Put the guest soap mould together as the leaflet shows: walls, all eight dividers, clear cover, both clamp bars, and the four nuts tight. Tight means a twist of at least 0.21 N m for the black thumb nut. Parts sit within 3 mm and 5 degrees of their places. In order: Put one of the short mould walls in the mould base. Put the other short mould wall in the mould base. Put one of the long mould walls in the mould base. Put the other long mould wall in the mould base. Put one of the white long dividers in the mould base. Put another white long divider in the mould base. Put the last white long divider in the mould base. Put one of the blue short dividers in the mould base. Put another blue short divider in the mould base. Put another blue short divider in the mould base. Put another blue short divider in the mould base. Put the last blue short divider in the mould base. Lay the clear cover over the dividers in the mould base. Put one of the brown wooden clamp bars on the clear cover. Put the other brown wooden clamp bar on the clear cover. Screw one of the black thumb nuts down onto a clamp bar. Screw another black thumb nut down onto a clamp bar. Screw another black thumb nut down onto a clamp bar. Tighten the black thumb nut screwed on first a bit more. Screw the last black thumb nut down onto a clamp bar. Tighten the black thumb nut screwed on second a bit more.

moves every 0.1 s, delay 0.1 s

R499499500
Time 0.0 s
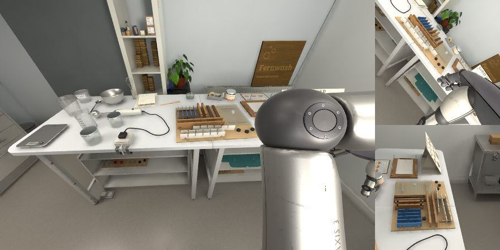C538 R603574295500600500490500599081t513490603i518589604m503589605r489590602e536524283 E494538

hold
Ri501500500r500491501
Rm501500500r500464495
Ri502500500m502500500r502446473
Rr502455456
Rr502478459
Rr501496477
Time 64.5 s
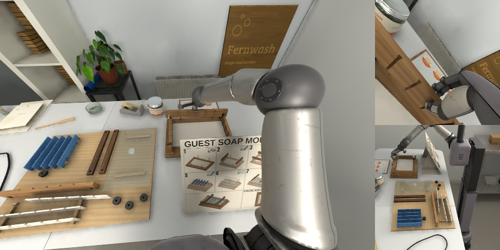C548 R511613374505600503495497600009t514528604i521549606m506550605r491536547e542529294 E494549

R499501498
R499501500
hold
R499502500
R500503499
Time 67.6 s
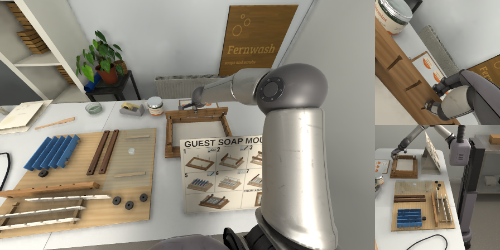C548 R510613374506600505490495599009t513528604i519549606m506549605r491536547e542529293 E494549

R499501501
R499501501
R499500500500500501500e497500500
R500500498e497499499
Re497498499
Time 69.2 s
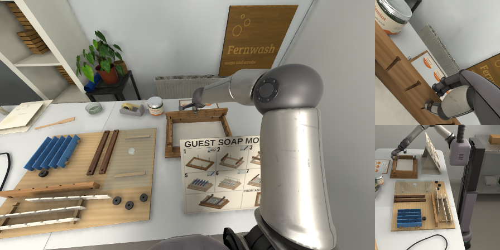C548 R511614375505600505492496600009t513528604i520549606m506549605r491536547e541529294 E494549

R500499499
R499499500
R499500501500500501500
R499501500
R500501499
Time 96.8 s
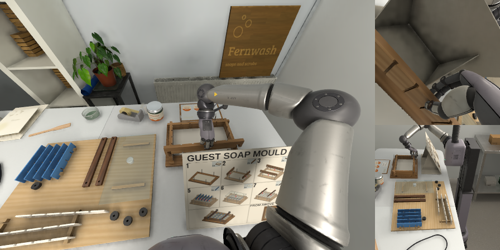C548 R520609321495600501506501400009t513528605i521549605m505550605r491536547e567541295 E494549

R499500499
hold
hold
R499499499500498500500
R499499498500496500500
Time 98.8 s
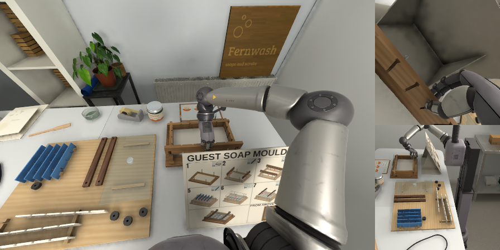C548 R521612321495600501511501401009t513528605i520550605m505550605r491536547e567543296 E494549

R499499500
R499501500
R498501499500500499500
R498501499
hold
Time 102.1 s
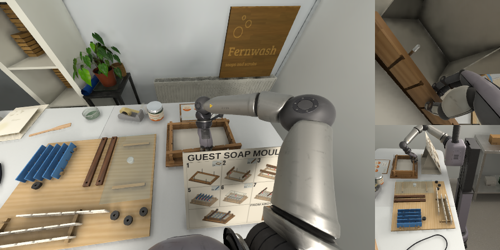C548 R521622322498600501511501401009t512527605i521548605m506549604r491536547e565547300 E494549

R501507499499501500500
R501509498499501501500
R501510498
hold
hold
hold
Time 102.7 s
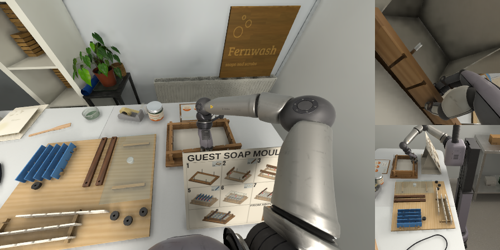C548 R521623321496600501510501400009t512527605i521548605m506549604r491536547e565548299 E494549

R500508497500500501500
R500511497500501501500
R500512497t504522492
hold
R499505497499500500500
hold
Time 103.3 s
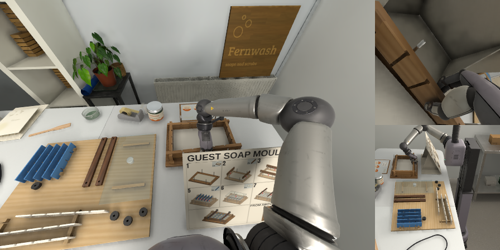C548 R521625321495600501509501400009t512527605i521548604m506548604r491536547e566548299 E494549

hold
R499502497t505527489i497488496m499494498
R499500497t506534483i496485493m499490496
R499499497i496484493
R499496498500500501500t506534482i496483492m498489494
R499495498500500502500
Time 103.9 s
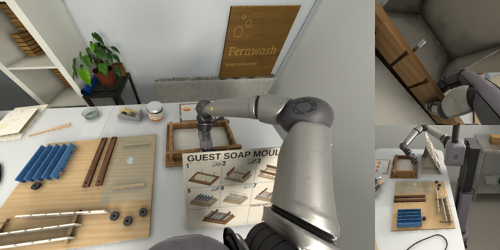C548 R521626321495600500509501400008t513528605i521548605m506549604r491536547e566549299 E494549

hold
R499496498500500502500
R498496498
R497496498500500501500
R497497498
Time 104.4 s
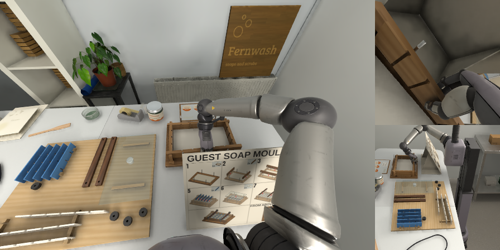C548 R521625321493600500509501400008t513528605i520548605m503549604r491536547e567549299 E494549

hold
hold
R498499498500500501500
hold
R498500498
R498501499500500502500
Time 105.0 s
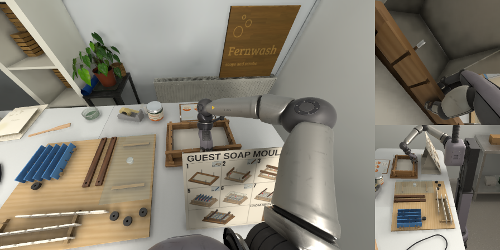C548 R521625321492600500509500400008t513528605i520548605m503549604r491536547e567549299 E494549

hold
R499502499500500503500
R499503499t505533482i496482491m501488494
R499504499500500503500
hold
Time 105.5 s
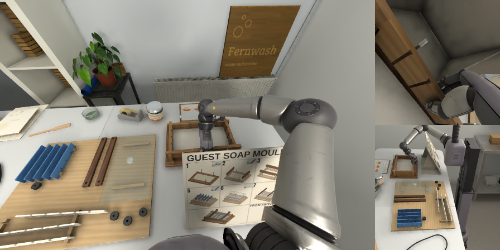C548 R521625321489599499509500400008t513528604i521549605m504549604r491536547e567550299 E494549

hold
Rt504533483i494481491
hold
hold
R499500498t504530485i496483492m500490495
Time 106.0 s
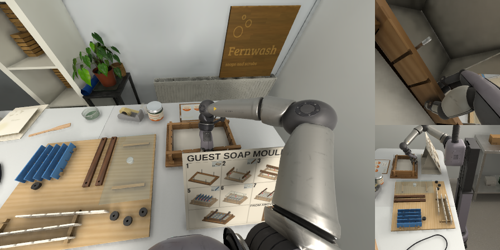C548 R521626321487599499509500400008t513528604i520549605m505549605r491536547e568550299 E494549

R499502498t504527487i497484493m500491496
R499503498500500501500t503526489i498485494m500492497
R499504499t503524490i501487495m499493497
R499503499
R499503499t502523491m499494497
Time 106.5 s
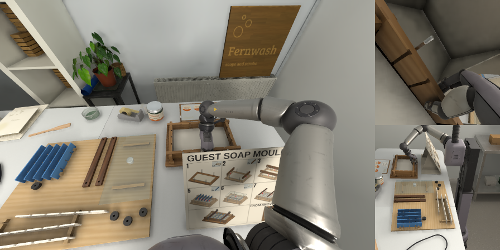C548 R521627321487599499509500400009t513528605i518549605m506549605r491536547e568551299 E494549

R499502498
R500502498t501522491
hold
R499501499500500500500
Rm499495498
Rt501522492
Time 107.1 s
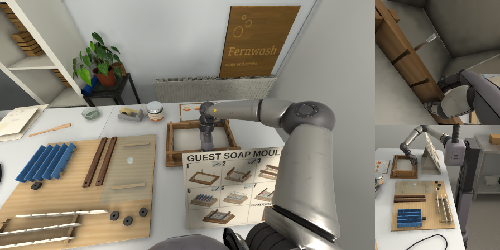C548 R521628321486599499509501400009t514528605i521549605m506549605r491536547e569551299 E494549

hold
R499499499
hold
hold
hold
R499499499
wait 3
Rt500521492i497488495
R499501499t500510497i498494498m500497499
Rt500499500i501500500m500501500
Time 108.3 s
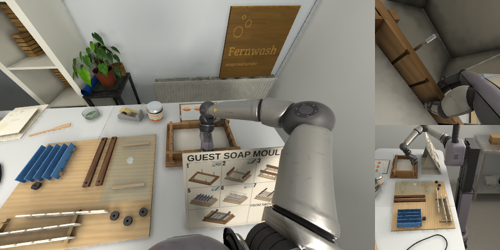C548 R521628321486599499509500400009t514528605i521549605m505549605r491536547e569551299 E494549

R499502499t500498500i501502500m500502500
R499499499t500497500i501503500m500503500
R499488499t500497500i500504500m500504500
R499473499t500492499i500508500m500509500r500499502
R498458499i499509500r500499504
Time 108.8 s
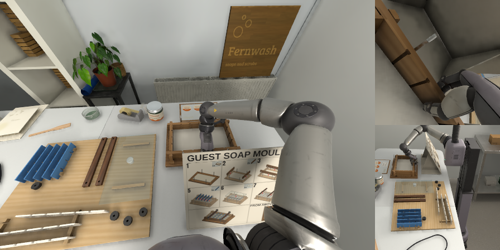C548 R521629321486599499509500400014t513525605i521551605m505552605r491536547e569551299 E494549

R495450500500499499500t499495499r500499504
R483450502501495497500t499498500r500499505
R470457505501490494500r500499504
R457472508501485492500r500499504
R451486509501483491500
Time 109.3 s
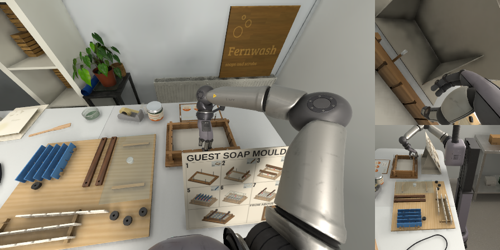C548 R518611322488599500512501401030t513518604i520561605m505560605r492535552e565543297 E494549

R455496508501485492500
R465499505501488493500
R480500502
hold
hold
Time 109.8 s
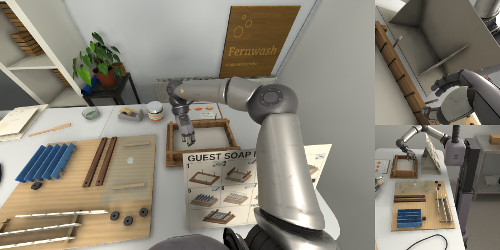C548 R501606325500600499533499406031t513517605i520561605m505560605r492534555e545543302 E494549

hold
hold
hold
B494507500
B485518500
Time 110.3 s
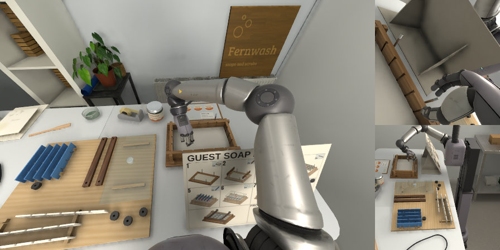C548 R500606325500600500534500406031t513517605i520561605m505560605r492534555e544543302 E494549

B474530500
R494497494 B467539500
B463544500
B462545500
B466540500
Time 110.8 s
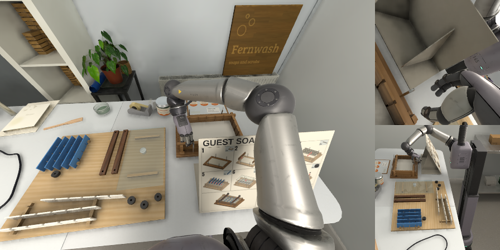C548 R500606325500600500534500406031t513517605i520561605m505560605r492534555e544542302 E494549

B473532500
B483520500
B493509500
B498506500
B497513500
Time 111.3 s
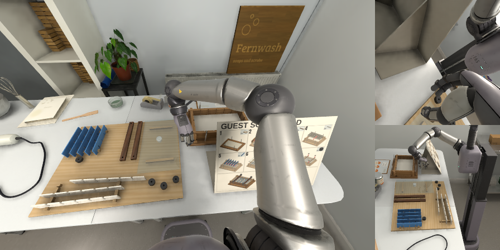C548 R501606325501600500534500406031t513517605i520561605m505560605r492534555e545543304 E494549

B494523500
B492533500
B489542500
B487549500
B486555500
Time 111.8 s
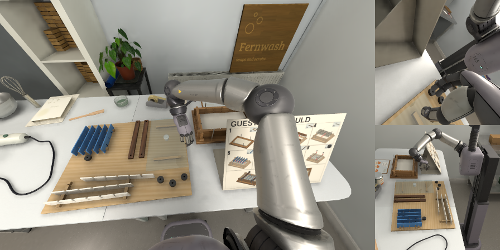C548 R500606325500600500534500406031t513517605i520561605m505560605r492534555e543543302 E494549

B485561500
B483566500
B482569500
B482571500
B482572500
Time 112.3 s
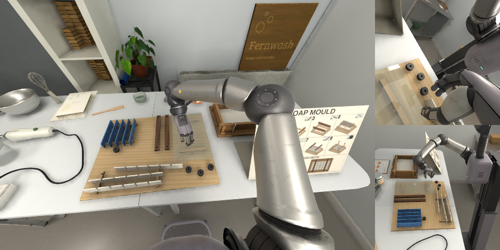C548 R500606325500600500534499406031t513517605i520561605m505560605r492534555e544543302 E494549

B482572500
B483570500
B484566499
B485562499
B485557500
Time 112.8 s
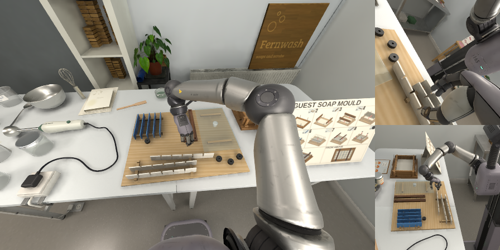C548 R501606325501600500534500406031t513517605i520561605m505560605r492534555e545543302 E494549

B487551500
B489543500
B491535500
B493526500
B496517500
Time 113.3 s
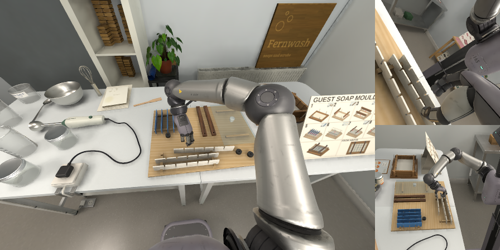C548 R501606325501600500534500406031t513517605i520561605m505560605r492534555e545543302 E494549

hold
hold
hold
hold
hold
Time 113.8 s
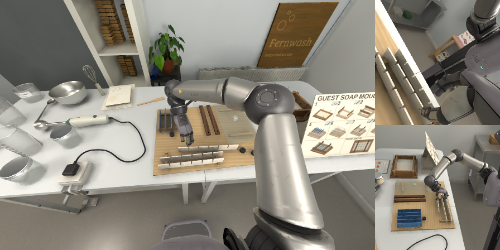C548 R500606325500600500534500406031t513517605i520561605m505560605r492534555e544543302 E494549

hold
R502499491500504500500
R506500484500509500500
R511503474500515500500
R512509470500517500500
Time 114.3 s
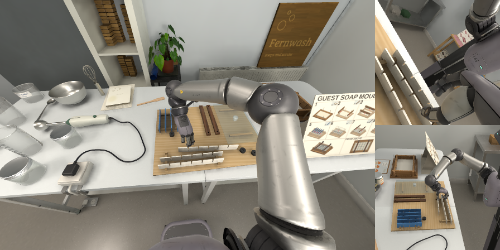C548 R501606324501600500532499405031t513517605i520561605m505560605r492534555e546542301 E494549

R511519472500516500500
R508527478500512500500
R504532487499507500500
R501530494
R500521498
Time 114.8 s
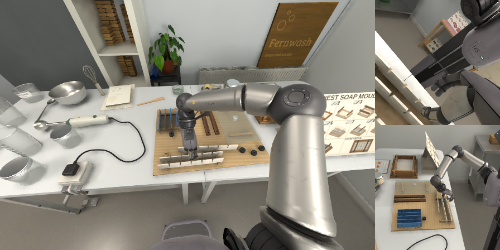C548 R505614313500600500510500401031t513517605i520561605m505560605r492534555e556542300 E494549

hold
hold
R499499499
hold
R498500499t500505500i500495500m500497500
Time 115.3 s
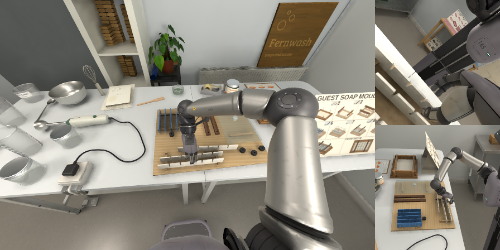C548 R506620313500600499510499400031t513517605i520561605m505560605r492534555e555544301 E494549

R497503496t500506500m500496500
R496507492i500495500m500496500
R496509490500499500500t500505500i500495500m500496500
R497509490t500504500i500496500m500496500
R497506493t500502499i500498499m500499500
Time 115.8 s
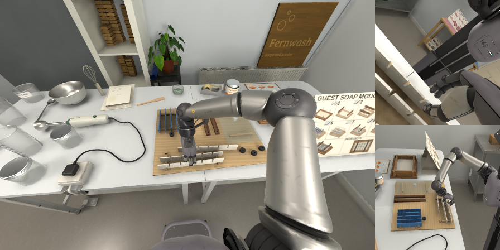C548 R505622311500600499510499401018t513524605i520554606m505555605r492534555e555545301 E494549

R498503496t501509498i499495499m500496499r500500499
Rt500502500i500498500m500499500r500499500
Rt500508498i499496499m500496499r500500499
Rt499497501i500501501m500501501r500500501
R499500499m500500501
R500505500i501503501
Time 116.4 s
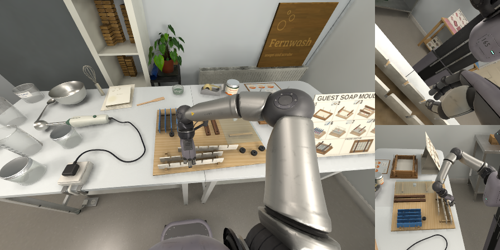C548 R504623309500600499510499401007t513531603i519549605m505551604r492534555e555545302 E494549

R500510500
R500514500
R499514500
hold
R499504499
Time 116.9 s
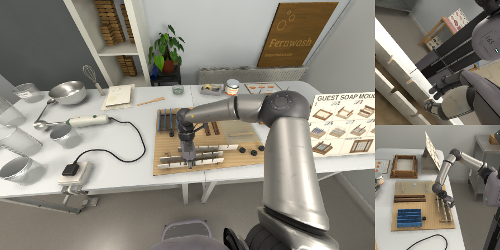C548 R505627310500600499510499401013t512527604i520552606m505552605r492534556e554547303 E494549

hold
R500500499
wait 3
Rt500505500i500494500m500495500
hold
R499499499t500505500i500494500m500494500
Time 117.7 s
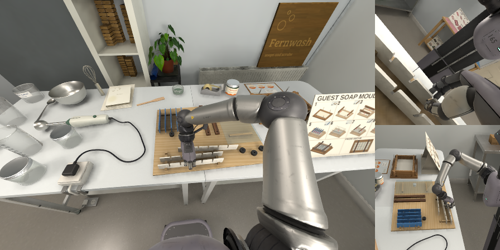C548 R505629310500600499510499401012t512528604i520552606m505551606r492534556e554548303 E494549

Rt500505500i499493500m500494500
Rt500505500m500494500
Rt500503499i499497499m500498499
Rt501509496i499496498m500497497r500500498
Rt502514494i498495497m499495496
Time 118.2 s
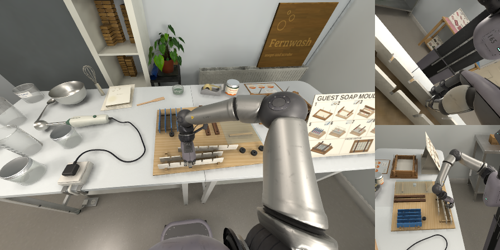C548 R505629310500600499510499401001t512531605i520545606m505545607r492534556e554548303 E494549

R499495499t502515494i498494497m499494496r500500497
R499487499i498492497m499493497
R499476499r500500498
R499466500t501513495r500500498
R499460499r500500498
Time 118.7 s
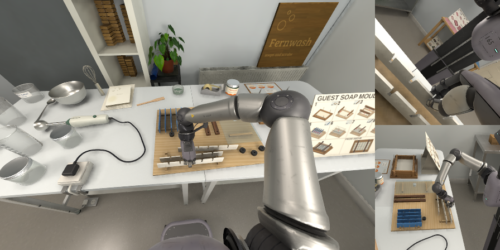C548 R505625310500600499510499401000t513533604i519545606m505545605r492534553e555546302 E494549

R499457499
R500461499i499493497m500493496r500500498
R499467499
R499477499
R499487499500500499500i498494498r500501498
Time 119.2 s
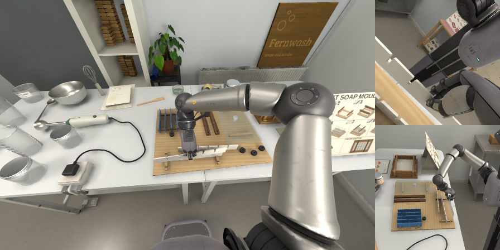C548 R505609310500600499510499401000t512533604i520544605m505545605r492534550e557539298 E494549

hold
hold
hold
Rr500501499
R498499503500497500500
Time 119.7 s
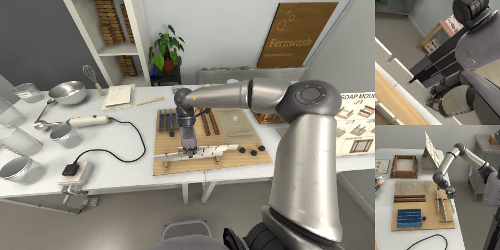C548 R505606310501600499510499401000t512533604i519544606m505545605r492535548e557537297 E494549

R496498512501491500500e483495502
R492496523501482501500e468492502
R487492531501475501500e455489501
R484488533500472501500e450492500
R484486528500475500500e454493498
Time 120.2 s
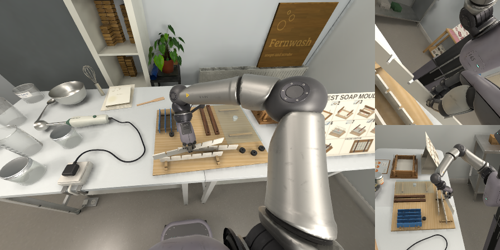C548 R503605316500600500527500404000t512533604i519544606m505545605r491536547e548536298 E494549

R488489518500482500500e467496497
R493493509501490500500
hold
hold
hold
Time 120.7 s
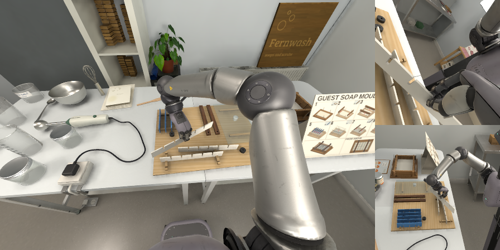C548 R498601324499600500550500413000t512533604i519544606m505545605r491536547e536534297 E494549

hold
hold
B501496500
B503488500
R501500499t500513495 B505478500
B508469501
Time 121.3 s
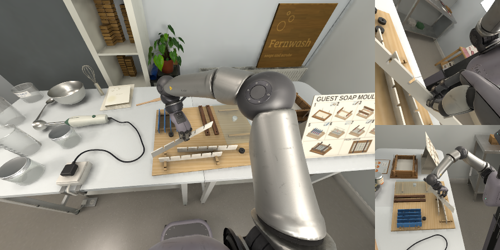C548 R499601325500600500550500413000t512533604i519544606m505545605r491536547e536534297 E494549

B510461501
B511454501
B513447500
B514441501
B516436501
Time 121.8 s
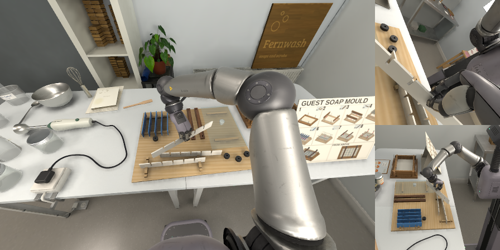C548 R499601324500600500550500413000t512533604i519544606m505545605r491536547e533534296 E494549

B516432501
B517430501
B518428501
B518428501
B518428501
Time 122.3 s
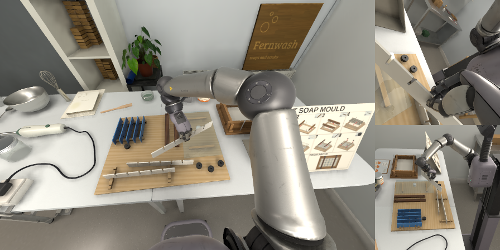C548 R498601324500600500550500413000t512533604i519544606m505545605r491536547e532534296 E494549

B517431501
B516434501
B515439501
B514444501
B512450501
